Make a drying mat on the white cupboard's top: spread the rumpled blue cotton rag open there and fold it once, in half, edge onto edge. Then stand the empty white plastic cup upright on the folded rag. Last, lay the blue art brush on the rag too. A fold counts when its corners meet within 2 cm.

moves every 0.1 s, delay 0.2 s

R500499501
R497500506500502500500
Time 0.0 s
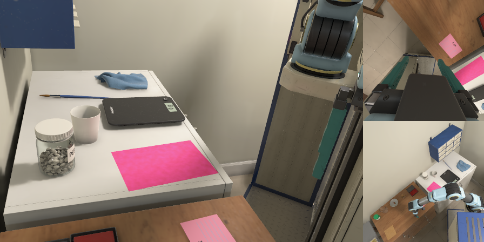C527 R563558332500600500411500545080e582453409

R491500514500504500495
R484501525500507500500
R478503535500510500496
R474503541500511500500
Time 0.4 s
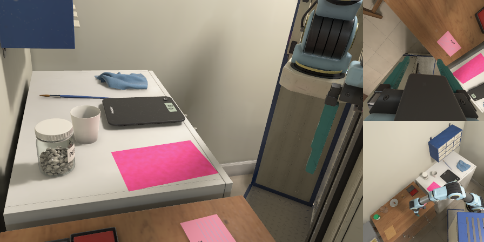C527 R560558336500600500413500549075e582452411

R473503543500512500496
R472503544500513500500
R471503544500513500497
R472503544500512500500
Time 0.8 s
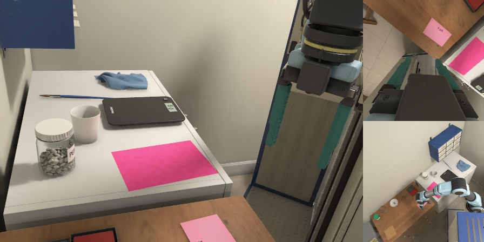C527 R547560357500600500425500566067e580446423

R472504544501512500496
R472504544501512500500
R472503544500513500496
R472503544500513500500
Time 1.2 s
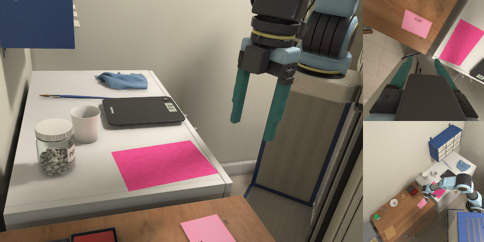C527 R537562374500600500437500578060e579443430

R472504544501512500496
R472504544501512500500
R472503544500513500497
R472503544500513500500
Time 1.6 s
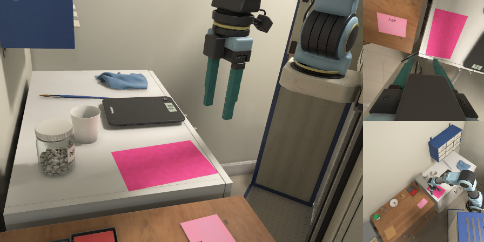C527 R525564394500600500453500588052e576441437

R472504544501512500496
R472504544501512501500
R472504544500513501497
R473504542500512500500
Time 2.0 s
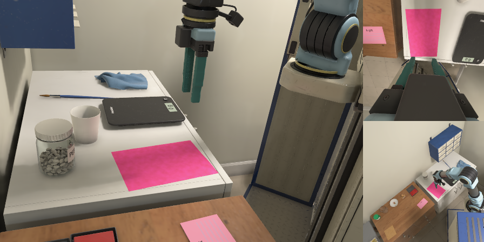C527 R511566416500600500473500596045e571442443

R474503541500511500500
R478502534500510500500
R485502525501507500500
R491501514501504500500
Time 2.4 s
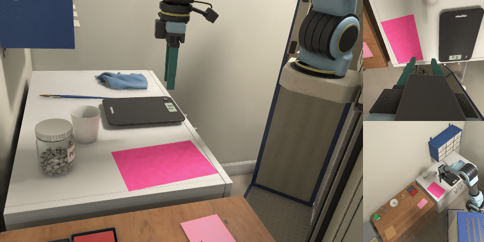C527 R501567432500600499489501599042e566443446

R497500506500502501497
R500500501500501501497
R501499500500500500497
hold
